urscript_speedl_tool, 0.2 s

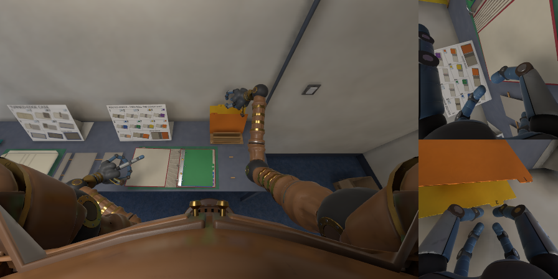R 148 739 729, -44 75 49, -62 -65 44, 36, tips 0 -28 179, 28 0 179, 0 28 179, -28 0 179. L -507 845 304, 30 70 65, 44 51 -74, 24, tips 0 22 162, 143 0 160, 0 -22 163, -146 0 158. Base. Head 0 60. Camera 1011, 0 87 49, 100 0 0

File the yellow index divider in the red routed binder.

speedl(in_tool([-0.003, -0.055, 0.066, -0.01, 0.00, -0.09]), a=5) # right
rq_move(207) # right
set_thumb([0.000, 0.000, 0.000]) # right
set_index([0.000, 0.000, 0.000]) # right
set_middle([0.000, 0.000, 0.000]) # right
set_ring([0.000, 0.000, 0.000]) # right
speedl(in_tool([0.000, 0.000, 0.000, 0.00, 0.00, 0.00]), a=5) # left
rq_move(224) # left
set_thumb([0.000, 0.000, 0.000]) # left
set_index([0.000, 0.000, 0.000]) # left
set_middle([0.000, 0.000, 0.000]) # left
set_ring([0.000, 0.000, 0.000]) # left
set_base([0.000, 0.000, 0.00])
set_head([0.00, 0.00])
